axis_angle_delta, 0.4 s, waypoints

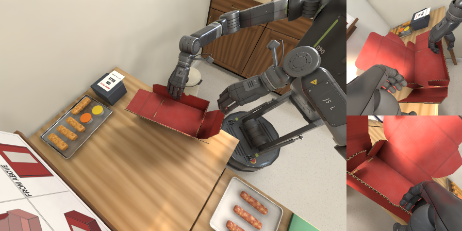R 599 -147 908, 7 9 -99, 65 75 11, 33, tips 15 21 124, 21 70 126, 4 68 125, -12 68 121, -28 71 109. L 475 53 1063, 0 0 -100, -97 23 0, 52, tips 15 -13 124, 21 -80 125, 4 -80 125, -12 -80 121, -27 -83 109. Base. Camera 759 287 1539, -13 -46 -88, -96 29 -1

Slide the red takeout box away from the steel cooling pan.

right position: 0.0 0.0 0.0; gripper: 1.7; thumb: 0.0 0.8 0.0; index: 0.0 -1.0 0.0; middle: 0.0 -0.8 0.0; ring: 0.0 -0.8 0.0; little: 0.1 -0.8 0.0
left position: 0.0 0.0 0.0; rotation: -0.77 -0.37 -0.51 0.1; gripper: 5.2; thumb: 0.0 0.0 0.0; index: 0.0 0.0 0.0; ring: 0.0 0.0 0.0; little: 0.0 0.0 0.0
base: 0.0 0.0 0.0
